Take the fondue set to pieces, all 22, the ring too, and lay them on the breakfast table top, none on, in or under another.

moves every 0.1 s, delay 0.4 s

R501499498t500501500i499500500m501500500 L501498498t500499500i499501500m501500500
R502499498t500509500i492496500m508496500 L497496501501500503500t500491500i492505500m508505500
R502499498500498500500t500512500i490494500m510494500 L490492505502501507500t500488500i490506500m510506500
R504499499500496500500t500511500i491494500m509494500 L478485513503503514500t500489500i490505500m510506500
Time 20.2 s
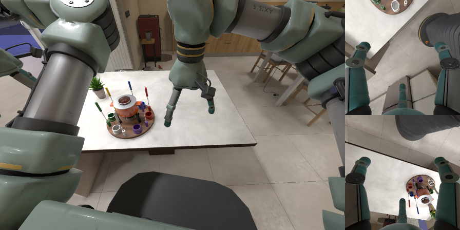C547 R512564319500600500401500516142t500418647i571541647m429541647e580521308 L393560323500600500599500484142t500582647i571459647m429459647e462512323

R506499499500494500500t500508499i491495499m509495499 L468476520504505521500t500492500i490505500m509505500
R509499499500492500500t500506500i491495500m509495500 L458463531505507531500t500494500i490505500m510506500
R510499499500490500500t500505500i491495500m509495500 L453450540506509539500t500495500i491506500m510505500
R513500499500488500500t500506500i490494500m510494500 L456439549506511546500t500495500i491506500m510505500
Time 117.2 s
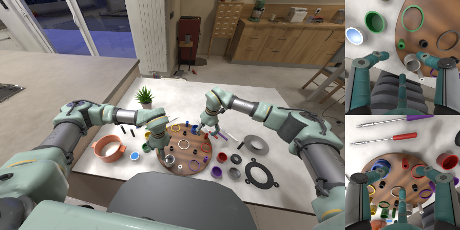C547 R546640356500600499499499400067t500458647i536521646m464521647e595573306 L492640320500600500567500574067t500542646i535479646m464479646e422580325

hold
L500499498
hold
L500500499
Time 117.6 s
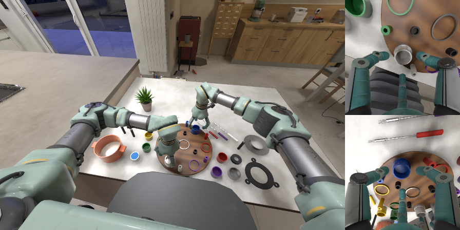C547 R540643366500600499500499400067t500458647i536521646m464521647e583574310 L499643315500600500567500574067t500542646i535479646m464479646e430584326

R500506499 L500506499
R500514499t500502500i499499501m502499500 L500514499t500499500i499501500m501501500
R500522499t500505500i496498501m505497500 L501521498t500495500i497502500m504502500
R500524498t500507500i495497500m506497500 L501524499t500494500i495503500m505503500
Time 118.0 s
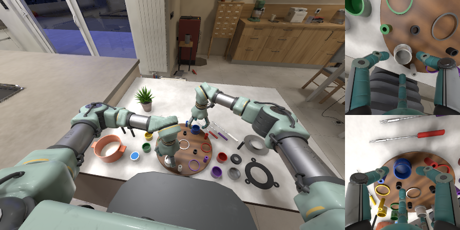C547 R540643366500600500500500400067t500458647i536521646m464521647e583574311 L499643315500600500567500574067t500542646i535479646m464479646e430584326

R501520498t500512500i489494500m511494500 L501520499t500488500i490506500m510506500
R501513498t500504499i495497499m505497499 L500513499t500489500i491505500m509505500
R501505499t500501500i499499500m501499500 L500506499t500497499i496502499m505503499
R500501499t500501500i498499500m501499500 Lt500493497i490506496m511506496
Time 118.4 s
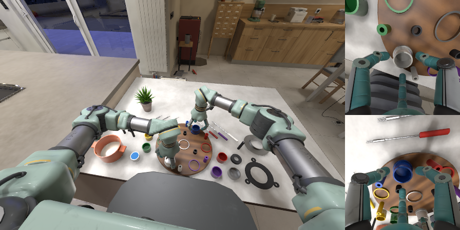C547 R540650366500600500500500400059t500463647i533519647m467519647e581578310 L499650315500600500567500574061t500538646i533481646m467481646e430588325

Rt500509498i491494497m510494497 Lt500487495i483510493m518510493
Rt500515495i483490493m518490493 Lt500484495i481510493m519511492
Rt500517493i479488490m522488490 Lt500485495
Rt500516494i480489491
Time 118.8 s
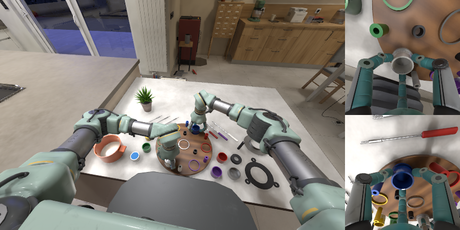C547 R540654366500600500500500400049t500468647i528516647m472516647e580580310 L499654315500600500567500574046t500531646i527485645m473485646e430590324

Rm520488491
R500498498
R500498497
hold
R500498498
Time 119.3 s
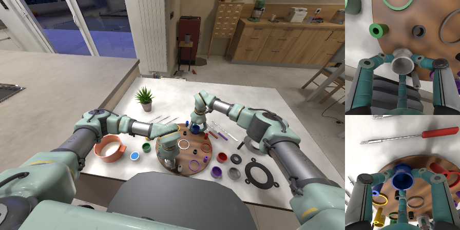C547 R540654366500600500500500400043t500471646i525515646m474515646e580580310 L499654315500600500567500574044t500530646i526485645m474485646e430590324

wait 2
R500488499 L500492499
R501476498 L499485499
R507462494500501500500 L497476499500498500500
R515456488500502500500 L493473498500497500500
